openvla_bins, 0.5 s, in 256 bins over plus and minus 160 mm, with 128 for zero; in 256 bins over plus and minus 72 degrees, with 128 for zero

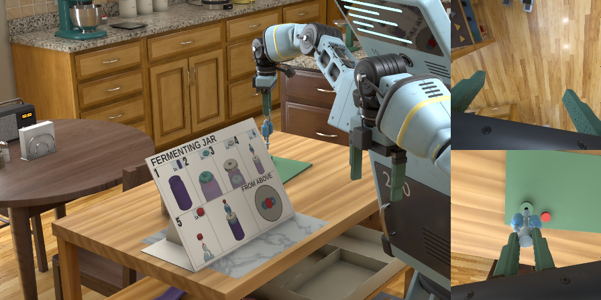R 137 -131 2460, 3 94 34, -26 33 -91, 19. L 280 62 1399, 3 94 33, 45 29 -85, 110. Base. Camera 886, -3 -94 -33

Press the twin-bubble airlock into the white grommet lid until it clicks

124 123 122 128 124 127 0 128 128 128 128 128 128 255 128 128 128
